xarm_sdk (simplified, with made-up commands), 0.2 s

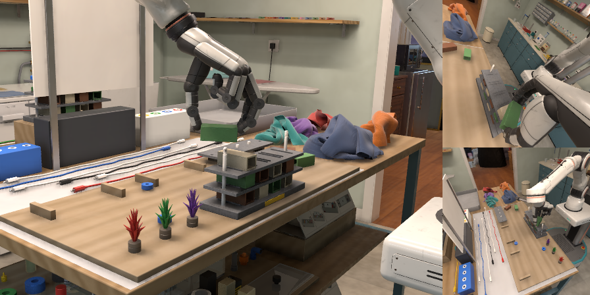R 551 155 1044, 2 0 -100, -79 -61 -2, 69, tips 21 21 176, 33 112 178, 9 112 178, -14 61 80, -31 59 72. Base. Camera -74 975 1233, 59 -78 -23, -79 -61 3
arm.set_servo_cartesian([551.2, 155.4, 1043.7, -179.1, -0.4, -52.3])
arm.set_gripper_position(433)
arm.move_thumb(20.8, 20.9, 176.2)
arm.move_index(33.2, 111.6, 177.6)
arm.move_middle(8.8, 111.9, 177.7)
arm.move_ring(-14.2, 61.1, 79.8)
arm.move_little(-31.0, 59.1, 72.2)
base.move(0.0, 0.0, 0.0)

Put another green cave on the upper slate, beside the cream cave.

arm.set_servo_cartesian([542.9, 136.3, 1040.5, -179.5, 0.0, -61.3])
arm.set_gripper_position(340)
arm.move_thumb(21.6, 41.0, 173.3)
arm.move_index(32.4, 101.3, 176.6)
arm.move_middle(8.2, 101.4, 175.7)
arm.move_ring(-14.6, 60.8, 79.9)
arm.move_little(-30.2, 58.6, 72.7)
base.move(-0.1, 0.0, 0.0)
